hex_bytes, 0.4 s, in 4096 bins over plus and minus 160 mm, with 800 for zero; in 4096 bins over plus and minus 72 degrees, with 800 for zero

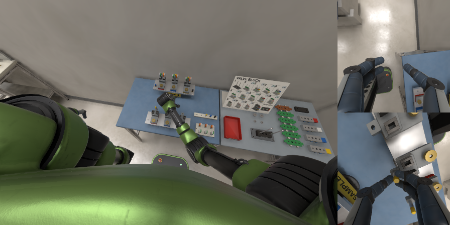R 10 818 433, -1 100 -2, -51 -2 -86, 1, tips 0 -8 146, 12 11 146, -12 9 146. L -519 625 245, -21 97 15, 37 -7 93, 41, tips 0 30 145, 12 -29 146, -12 -29 147. Base. Camera 962, 0 90 44, 100 0 0

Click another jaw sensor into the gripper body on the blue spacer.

80E7FB7D7800800800FFF8008107F5800800800800800800800800800800800800ABC800800800800800800800800800800800800
